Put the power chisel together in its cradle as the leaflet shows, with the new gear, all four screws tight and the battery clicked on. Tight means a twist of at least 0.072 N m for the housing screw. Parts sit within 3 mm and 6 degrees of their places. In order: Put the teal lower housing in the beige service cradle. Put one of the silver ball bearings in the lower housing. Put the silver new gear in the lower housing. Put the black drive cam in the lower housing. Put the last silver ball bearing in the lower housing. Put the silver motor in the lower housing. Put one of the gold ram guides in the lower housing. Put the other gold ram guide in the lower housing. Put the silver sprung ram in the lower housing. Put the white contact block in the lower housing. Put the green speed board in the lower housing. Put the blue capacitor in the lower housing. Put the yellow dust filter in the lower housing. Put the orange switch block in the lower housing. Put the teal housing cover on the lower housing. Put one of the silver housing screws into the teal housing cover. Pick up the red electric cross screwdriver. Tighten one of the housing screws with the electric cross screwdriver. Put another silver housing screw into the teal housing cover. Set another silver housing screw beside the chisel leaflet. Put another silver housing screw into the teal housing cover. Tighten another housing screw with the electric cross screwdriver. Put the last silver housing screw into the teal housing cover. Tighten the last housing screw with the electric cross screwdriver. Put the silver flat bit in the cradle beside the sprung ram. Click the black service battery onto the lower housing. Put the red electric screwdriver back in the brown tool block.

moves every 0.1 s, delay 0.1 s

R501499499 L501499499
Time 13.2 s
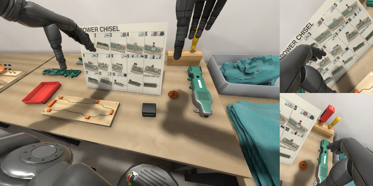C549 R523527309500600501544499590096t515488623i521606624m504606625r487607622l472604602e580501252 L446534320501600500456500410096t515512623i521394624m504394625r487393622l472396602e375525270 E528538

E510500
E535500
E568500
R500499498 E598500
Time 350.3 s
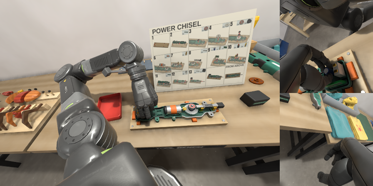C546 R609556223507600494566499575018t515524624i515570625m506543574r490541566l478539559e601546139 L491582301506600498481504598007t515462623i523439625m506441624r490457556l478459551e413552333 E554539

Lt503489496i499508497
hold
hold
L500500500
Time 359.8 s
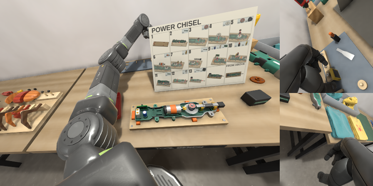C546 R608556222507600494566499575018t515524624i515570625m506543574r490541566l478539559e600545139 L522577414504599510400504499028t515483624i515424625m506457575r490460566l479461559e458549349 E554539

hold
Re497495497 L501503499t500498500i500502500e501497498
L502508499t500493499i500507499m500500498r500500499
L501513499t500497500i500503500m500500499r500499500
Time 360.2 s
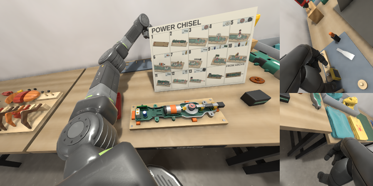C546 R609557223507600494566499575018t515524624i515570625m506543574r490541566l478539559e600546138 L524579415504599510400504499026t515482624i515425625m506457575r490460566l479461559e459550349 E554539

L501518500t500501500i500499500r500500501
L502513501m500500501r500500501
L501508500t500502500
L500503499
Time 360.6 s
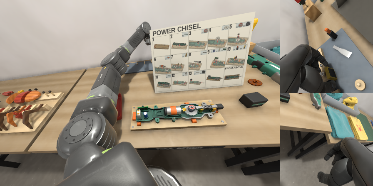C545 R610558223507600494566500575018t515524624i515570625m506543574r490541566l478539559e601546139 L525586415504599510400504499025t515481624i515425625m506457574r490460566l479461559e459553349 E554539

hold
hold
hold
L499498500t500499500
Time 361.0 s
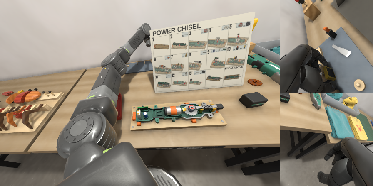C545 R610558223507600494566499575018t515524624i515570625m506543574r490541566l478539559e601546139 L525587415504599510400504499025t515481624i515425625m506457574r490460566l479461559e459553349 E554539

Lt500494499i500505499m500500499r500500499
Lt500498500i500501500m500499500r500500499
L500498499t500497500i500502500
Lt501492499i501508499m500500498r500500498l500500499
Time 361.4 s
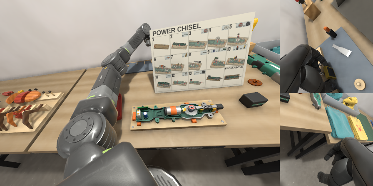C545 R610558223507600494566499575018t515524624i515570625m506543574r490541566l478539559e601546139 L525587416504599510400504499022t515478624i515427625m506456574r490460566l479461559e460553349 E554539

Lt500499500i500501500m500500501r500500501l500500501
Lt500495499i500505499m500500499r500500499l500500499
Lt499500500i499500500m500500501r500500501l500500501
Lt500494499i500506499m500500499r500500499l501500499
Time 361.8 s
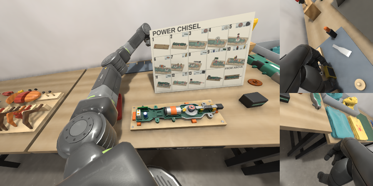C545 R610558223507600494566499575018t515524624i515570625m506543574r490541566l478539559e601546139 L525587416504599510400504499015t515474624i515431624m506456573r490460565l478461559e460553349 E554539

Lt501489498i501511498m500500497r500500497l501500497
Ll501500497
Lt501488497i502512497m500500497r500500497
Lt501488497i502512497m500500497r500500497l500500498
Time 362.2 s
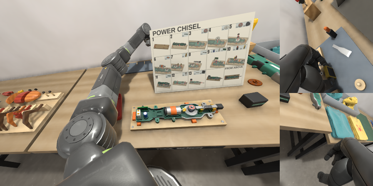C545 R610558223507600494566499575018t515524624i515570625m506543574r490541566l478539559e601546139 L525587416504599510400504499013t515473624i515432625m506456570r490460562l479461556e460553349 E554539

Lm500500497l500500498
Lm500500497r500500497l500499498
Lm500500497r500499497l500499498
hold
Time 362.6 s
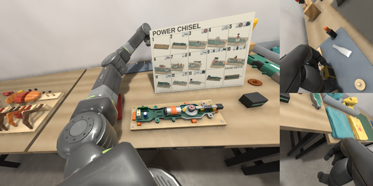C545 R610558223507600494566499575018t515524624i515570625m506543574r490541566l478539559e601546139 L525587416504599510400504499013t515473624i516433625m506456566r490460559l479460553e460553349 E554539

Lm500500497r500499498l500499498
hold
hold
L499495499m500499499r499499499l500499499
L499491499
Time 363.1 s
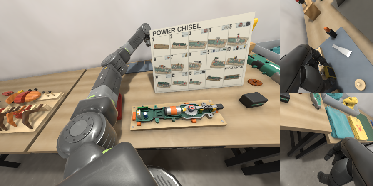C545 R610558223507600494566499575018t515524624i515570625m506543574r490541566l478539559e601546139 L525586416504599510400504499013t515473624i516433625m506456563r490459557l478458551e460553349 E554539

L499481499
L496473498
L480474496
L461481495500501499500
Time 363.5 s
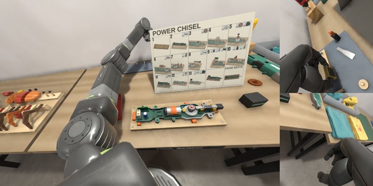C545 R609558223507600494566499575018t515524624i515570625m506543574r490541566l478539559e600546139 L522578415504599510400504499014t515473624i516433625m506455563r490458556l478458551e458550349 E554539

L449488493500502499500
L447492491500502499500
L451494487499504499500
L455494481499507499500e459500489
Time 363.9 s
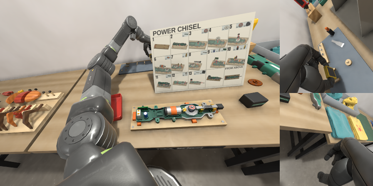C545 R610558223507600494566499575018t515524624i515570625m506543574r490541566l478539559e601546139 L501574412506599510400506502014t515473624i516433625m506455563r490458556l478458551e441551347 E554539

L464494468499510498500
L469495457499513498500
L472495454499515498500
L471497456499516498500
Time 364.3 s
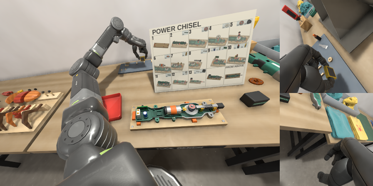C546 R609557223507600494566499575018t515524624i515570625m506543574r490541566l478539559e601546139 L486572394510599508403508522014t515473624i516433625m506455563r490458556l478458551e422551339 E554539

L473498455499516498500
L477497454499516498500
L486497455499517499500
L494498457499518500500
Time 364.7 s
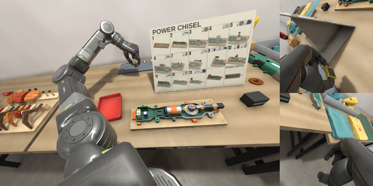C546 R609557223507600494566499575018t515524624i515570625m506543574r490541566l478539559e601546139 L478571378514599505409510541014t515473624i516433625m506455563r490458556l478458551e409551330 E554539

L500498457499519500500
L502497456499519500500
L502497456500519500500
L502498456500519501500
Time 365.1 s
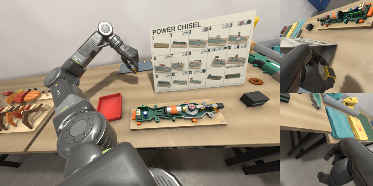C546 R609557223507600494566499575018t515524624i515570625m506543574r490541566l478539559e601546139 L478571360514599502423510563014t515473624i516433625m506455563r490458556l478458551e405551326 E554539

L500499457500519501500t502488497r500499500
L499499459500519500500
L500499459500519500500
L503498460500519501500
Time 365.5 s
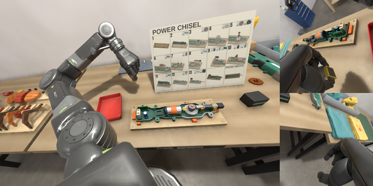C546 R609557223507600494566499575018t515524624i515570625m506543574r490541566l478539559e601546139 L478571343514599499443509582014t516473624i516433625m506455563r490457556l478458551e403551324 E554539

L512499457501519501500
L522499456502518501500
L527499456503518501500
L529498456503518501500
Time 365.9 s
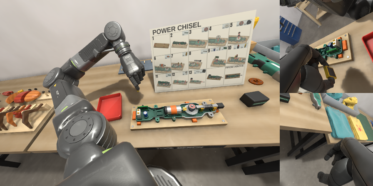C546 R609557223507600494566499575018t515524624i515570625m506543574r490541566l478539559e601546139 L486571325511599499467505594014t516473624i516433625m506455563r490457556l478458551e408551329 E554539

L527498456503518501500
L525499457503517501500e538497525
L523506460503516501500
L519513466503513501500
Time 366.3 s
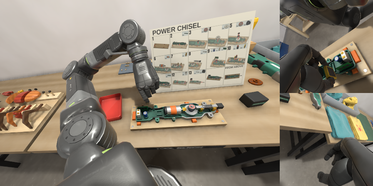C545 R610558223507600495566499575018t515524624i515570625m506543574r490541566l478539559e601546139 L497573309509600502491499600014t516473624i516433625m506455563r490457556l478458551e424551340 E554539

L511519478501508500500
L505518490
L500511497
hold
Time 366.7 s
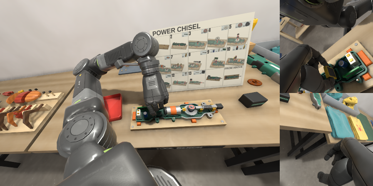C545 R610558223507600494566499575018t515524624i515570625m506543574r490541566l478539559e601546139 L500579303509600502498498600014t516473624i516433625m506455563r490457556l478458551e428553343 E554539

hold
hold
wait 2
L500500500
hold
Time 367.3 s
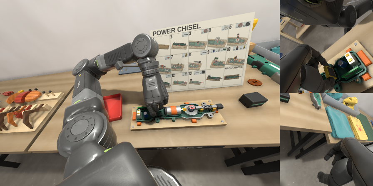C545 R610558223507600494566499575018t515524624i515570625m506543574r490541566l478539559e601546139 L500580303509600502498498600014t516473624i516433625m506455563r490457556l478458551e428553342 E554539

L500500500
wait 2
L499501500500501499500
L498503500
L498504500500502498500
